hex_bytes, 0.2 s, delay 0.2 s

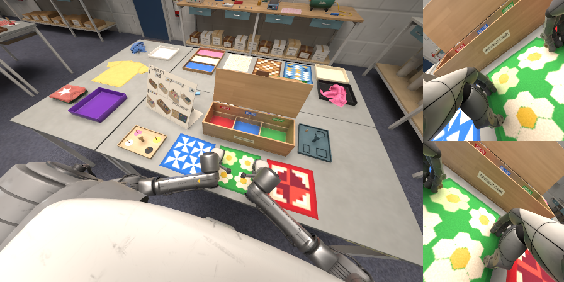R 233 728 302, 0 100 0, 32 0 95, 56, tips 13 15 134, 25 87 135, 6 87 135, -11 87 131. L 41 728 365, 0 100 0, -32 0 -95, 55, tips 13 -15 134, 25 -87 135, 6 -87 135, -11 -87 131. Base. Head 20 54. Camera 744, 0 81 58, 100 0 0

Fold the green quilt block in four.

7FF80180A80080080090880080D8008007F38008007E98008007DD8007FD80080D80080080091D8007F380080080D80080080D800800823800800800800800800
